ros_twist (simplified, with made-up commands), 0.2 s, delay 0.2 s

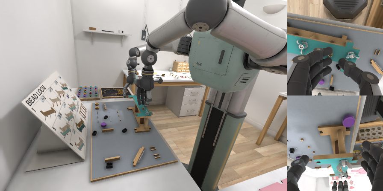R 374 -331 109, 10 57 -82, -98 18 1, 108, tips 0 -64 145, 23 62 147, 0 62 146, -23 62 146. L 404 -115 153, 0 0 -100, 4 100 0, 12, tips 0 16 145, 23 -14 147, 0 -14 147, -23 -14 147. Camera 720 466 456, -43 -82 -37, -90 43 9

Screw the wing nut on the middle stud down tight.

right_twist: {linear: {x: 0.001, y: -0.002, z: -0.005}, angular: {x: 0.00, y: 0.00, z: 0.00}}
right_gripper: {position: 0.088}
right_thumb: {thumb_x: 0.000, thumb_y: 0.034, thumb_z: 0.000}
right_index: {index_x: 0.000, index_y: -0.033, index_z: 0.000}
right_middle: {middle_x: 0.000, middle_y: -0.035, middle_z: 0.000}
right_ring: {ring_x: 0.000, ring_y: -0.036, ring_z: 0.000}
left_twist: {linear: {x: 0.000, y: 0.000, z: 0.000}, angular: {x: 0.00, y: 0.00, z: 0.00}}
left_gripper: {position: 0.013}
left_thumb: {thumb_x: 0.000, thumb_y: 0.000, thumb_z: 0.000}
left_index: {index_x: 0.000, index_y: 0.000, index_z: 0.000}
left_middle: {middle_x: 0.000, middle_y: 0.000, middle_z: 0.000}
left_ring: {ring_x: 0.000, ring_y: 0.000, ring_z: 0.000}
